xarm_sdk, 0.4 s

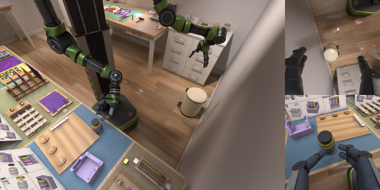R 423 -214 92, 7 -76 -65, -100 -9 0, 30, tips 0 -24 145, 12 23 146, -12 23 146. L 443 594 168, 0 0 -100, -100 0 0, 126, tips 0 75 145, 12 -74 147, -12 -74 147. Base. Camera 882 -278 761, -51 40 -76, 59 81 3
right.set_servo_cartesian([423.1, -214.1, 91.6, -179.8, -49.7, -84.8])
right.set_gripper_position(203)
right.move_thumb(0.0, -24.1, 145.4)
right.move_index(11.5, 22.8, 146.1)
right.move_middle(-11.5, 23.4, 146.4)
left.set_servo_cartesian([442.8, 593.9, 168.4, 179.9, -0.1, -90.0])
left.set_gripper_position(850)
left.move_thumb(0.0, 75.2, 145.4)
left.move_index(11.5, -74.1, 146.5)
left.move_middle(-11.5, -74.1, 146.5)
base.move(0.0, 0.0, 0.0)

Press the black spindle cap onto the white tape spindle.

right.set_servo_cartesian([423.8, -215.3, 108.2, -179.7, -38.2, -95.9])
right.set_gripper_position(205)
right.move_thumb(0.0, -24.3, 145.4)
right.move_index(11.5, 23.1, 146.2)
right.move_middle(-11.5, 23.4, 146.5)
left.set_servo_cartesian([442.6, 593.8, 168.4, 179.9, -0.1, -90.0])
base.move(0.1, 0.0, 0.0)
